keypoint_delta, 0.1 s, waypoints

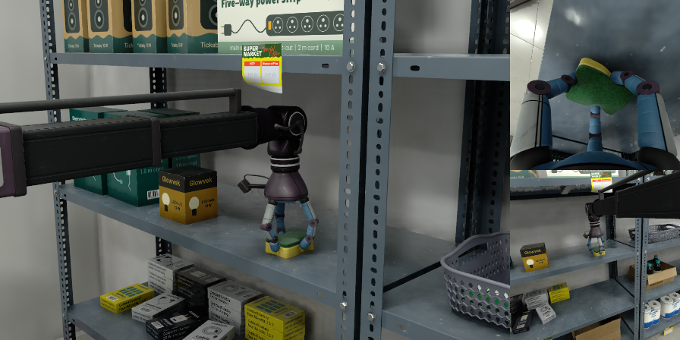R 66 393 1184, 3 100 -3, 74 0 68, 52, tips 0 -34 147, 30 17 148, -29 18 148. Camera 417, 0 20 98, 100 0 0

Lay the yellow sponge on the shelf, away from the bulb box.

R501490499512500510489501490t500504499i492496498m506495498
